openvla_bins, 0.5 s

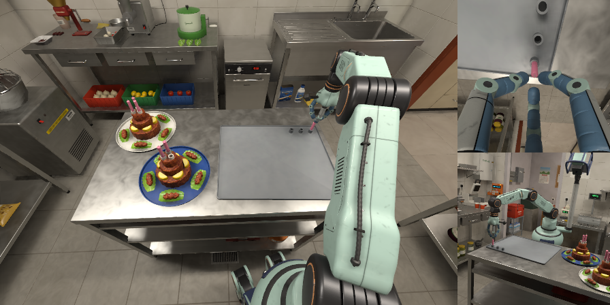R 407 -159 818, 0 63 78, 39 -72 58, 17, tips 0 -17 146, 14 8 147, -14 8 147. Base. Head -20 52. Camera 1497, 0 -62 -78

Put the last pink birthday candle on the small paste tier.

128 133 135 128 128 128 41 128 125 128 131 130 128 126 130 128 128 128 128 128 128
